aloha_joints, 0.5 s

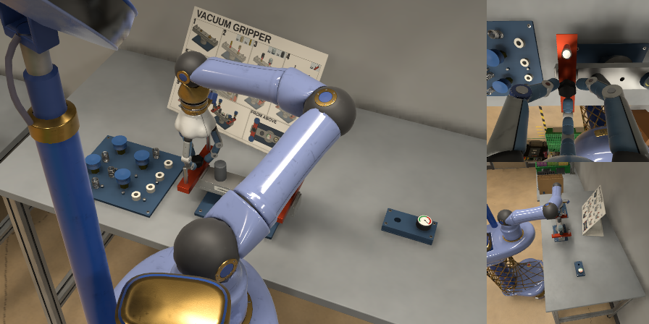R joints -138 -70 -91 112 -72 82 -156, 472 98 135, 0 0 -100, -72 -70 0, 32, tips 0 -24 147, 21 12 147, -21 13 146. Torso joints 570. Base. Camera -602 -137 1145, 73 9 -68, 13 -99 1
[-2.403, -1.227, -1.595, 1.950, -1.257, 1.426, -2.729, 0.23, 0.000, -0.024, 0.147, 0.021, 0.012, 0.147, -0.021, 0.013, 0.146, 0.570, 0.000, 0.000, 0.000]

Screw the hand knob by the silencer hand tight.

[-2.402, -1.227, -1.594, 1.951, -1.257, 1.426, -2.727, 0.05, 0.000, -0.010, 0.143, 0.006, 0.003, 0.142, -0.008, 0.005, 0.142, 0.570, 0.000, 0.000, 0.000]
